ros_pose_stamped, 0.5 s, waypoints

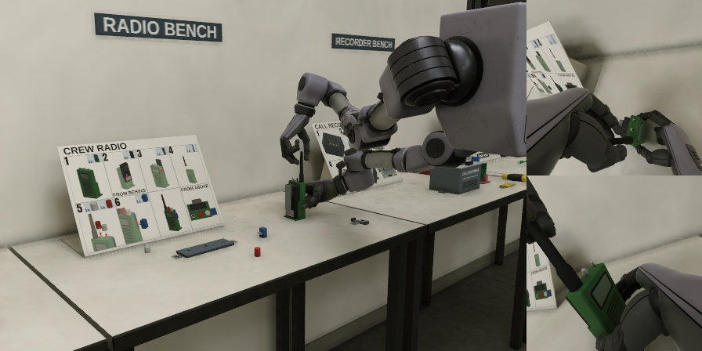R 678 105 844, -14 85 -50, 99 17 1, 54, tips 15 13 124, 24 82 125, 5 81 125, -12 43 55, -28 40 51. L 659 103 993, -18 -29 -94, -49 -80 35, 15, tips 15 -32 124, 22 -62 126, 5 -61 125, -11 -40 66, -27 -38 59. Base. Camera -640 875 1229, 88 -43 -19, -44 -90 -1
right_pose: {position: {x: 0.6778, y: 0.1048, z: 0.8439}, orientation: {x: -0.556, y: -0.665, z: -0.325, w: 0.379}}
right_gripper: {position: 0.0539}
right_thumb: {thumb_x: 0.0150, thumb_y: 0.0128, thumb_z: 0.1242}
right_index: {index_x: 0.0237, index_y: 0.0818, index_z: 0.1252}
right_middle: {middle_x: 0.0050, middle_y: 0.0815, middle_z: 0.1249}
right_ring: {ring_x: -0.0118, ring_y: 0.0427, ring_z: 0.0555}
right_little: {little_x: -0.0277, little_y: 0.0401, little_z: 0.0508}
left_pose: {position: {x: 0.6592, y: 0.1033, z: 0.9928}, orientation: {x: 0.948, y: -0.267, z: -0.050, w: 0.168}}
left_gripper: {position: 0.0149}
left_thumb: {thumb_x: 0.0154, thumb_y: -0.0318, thumb_z: 0.1243}
left_index: {index_x: 0.0218, index_y: -0.0621, index_z: 0.1257}
left_middle: {middle_x: 0.0050, middle_y: -0.0614, middle_z: 0.1247}
left_ring: {ring_x: -0.0113, ring_y: -0.0404, ring_z: 0.0660}
left_little: {little_x: -0.0271, little_y: -0.0378, little_z: 0.0593}
base: {forward: 0.0000, left: 0.0000, turn_left: 0.000}

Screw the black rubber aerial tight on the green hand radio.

right_pose: {position: {x: 0.6772, y: 0.1045, z: 0.8429}, orientation: {x: -0.556, y: -0.665, z: -0.325, w: 0.379}}
right_gripper: {position: 0.0389}
right_thumb: {thumb_x: 0.0168, thumb_y: 0.0467, thumb_z: 0.1162}
right_index: {index_x: 0.0257, index_y: 0.0668, index_z: 0.1232}
right_middle: {middle_x: 0.0030, middle_y: 0.0634, middle_z: 0.1204}
right_ring: {ring_x: -0.0117, ring_y: 0.0428, ring_z: 0.0554}
right_little: {little_x: -0.0275, little_y: 0.0402, little_z: 0.0508}
left_pose: {position: {x: 0.6579, y: 0.1044, z: 0.9932}, orientation: {x: 0.984, y: 0.054, z: 0.004, w: 0.172}}
left_thumb: {thumb_x: 0.0155, thumb_y: -0.0317, thumb_z: 0.1242}
left_index: {index_x: 0.0216, index_y: -0.0620, index_z: 0.1257}
left_middle: {middle_x: 0.0050, middle_y: -0.0615, middle_z: 0.1247}
left_ring: {ring_x: -0.0115, ring_y: -0.0406, ring_z: 0.0653}
left_little: {little_x: -0.0272, little_y: -0.0375, little_z: 0.0591}
